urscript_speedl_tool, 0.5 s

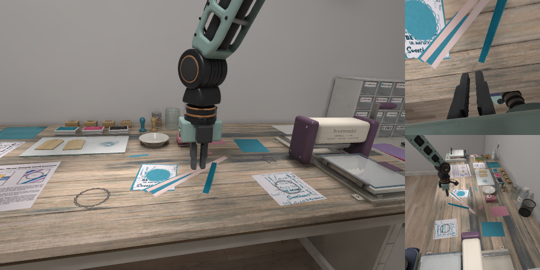R 3 250 459, 1 100 0, 96 -1 26, 10. Camera 306, 2 33 95, 100 -6 0

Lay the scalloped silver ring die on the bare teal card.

speedl(in_tool([0.017, -0.235, 0.002, 0.02, 0.00, -0.04]), a=5)
rq_move(204)
